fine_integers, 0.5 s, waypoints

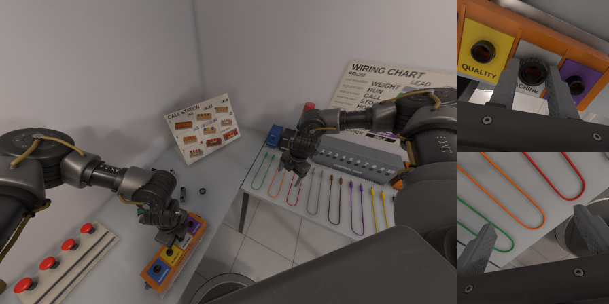R 452 -410 871, 0 0 -100, -97 -25 0, 89. L 356 94 829, 0 0 -100, 79 -62 0, 31. Base. Camera 128 -24 1454, 67 -20 -71, -29 -96 0
45186,-41011,87127,24855,-19158,-54,8950,35604,9406,82879,28233,13772,5,3088,0,0,0

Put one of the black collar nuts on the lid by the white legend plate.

45151,-40985,87145,24971,-19071,4,8950,35575,9482,82753,31215,-3514,8,0,-31,0,10
